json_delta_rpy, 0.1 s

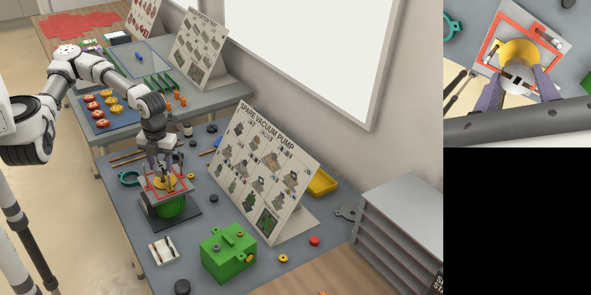R 570 -24 186, 0 1 -100, 70 -71 -1, 47. Base. Camera 314 -945 953, 36 71 -60, 88 -48 -3

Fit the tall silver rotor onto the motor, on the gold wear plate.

{"arm": {"position": {"x": -0.1, "y": -0.2, "z": -3.7}, "grip": 0.34}}
